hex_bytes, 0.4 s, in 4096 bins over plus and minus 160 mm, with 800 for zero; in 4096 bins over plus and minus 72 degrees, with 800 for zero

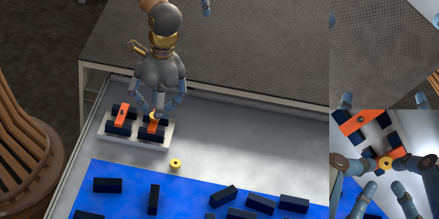R 64 1025 1131, 0 100 0, 100 0 7, 43, tips 0 -31 179, 31 0 179, 0 32 179, -32 0 179. L 94 871 1424, 0 100 0, -33 0 -94, 195, tips 0 110 179, 110 0 179, 0 -110 179, -110 0 179. Camera 1147, 6 68 74, 100 -8 0

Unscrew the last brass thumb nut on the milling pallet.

84F7E685C7FE80DB20C68800800800800800800800800800800800800800800800800800800000800800800800800800800800800800800800
